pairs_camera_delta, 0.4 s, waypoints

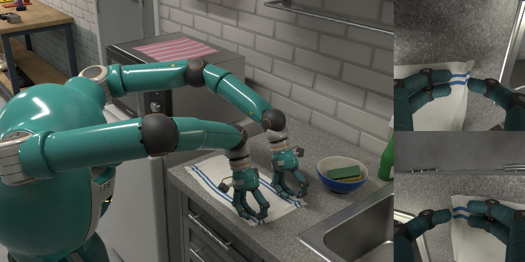R 160 241 1245, 26 96 12, -52 3 85, 20, tips 0 -19 129, 12 18 131, -12 18 131. L 284 195 1323, 28 95 11, 52 -6 -85, 20, tips 0 19 130, 12 -18 130, -12 -18 131. Camera 805, -2 -89 -46

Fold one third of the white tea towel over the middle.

R: position x=-14 y=-38 z=+2 rotation rx=+0.8 ry=-0.4 rz=+0.8 grip=-1 thumb thumb_x=+0 thumb_y=+0 thumb_z=+0 index index_x=+0 index_y=+0 index_z=+0 middle middle_x=+0 middle_y=+0 middle_z=+0 | L: position x=-14 y=-38 z=+1 rotation rx=+0.9 ry=-0.4 rz=+0.8 grip=-1 thumb thumb_x=+0 thumb_y=+1 thumb_z=+0 index index_x=+0 index_y=+0 index_z=+0 middle middle_x=+0 middle_y=+0 middle_z=+0
